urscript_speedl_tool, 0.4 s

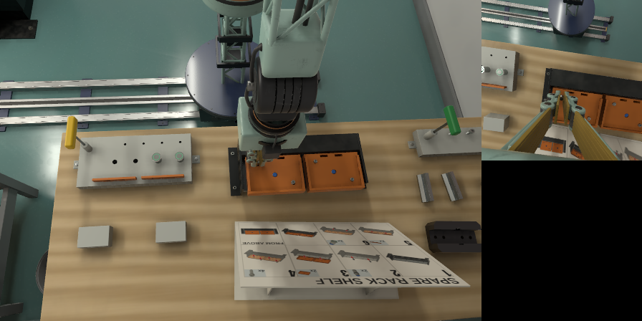R 88 756 266, 0 100 1, 100 0 7, 8. Base. Camera 871, 6 94 32, 100 -6 0

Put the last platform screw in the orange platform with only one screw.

speedl(in_tool([0.000, 0.000, 0.024, 0.00, 0.00, 0.00]), a=5)
rq_move(255)
set_base([0.000, 0.000, 0.000])
